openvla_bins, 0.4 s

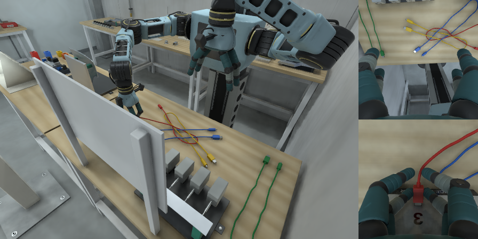R -209 -12 790, 0 75 66, 81 39 -44, 9, tips 19 -12 131, 19 13 131, -19 14 131, -19 -14 131. L 95 -124 509, -2 77 64, -75 -44 50, 112, tips 19 66 131, 19 -66 131, -19 -66 131, -19 66 131. Base. Camera 1360, 2 -77 -64

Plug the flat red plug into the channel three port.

127 128 127 128 128 128 21 128 128 128 128 128 128 128 127 127 128 128 128 128 128 128 128 128 128 255 128 128 128 128 128 128 128 128 128 128 128 128 128 128 128
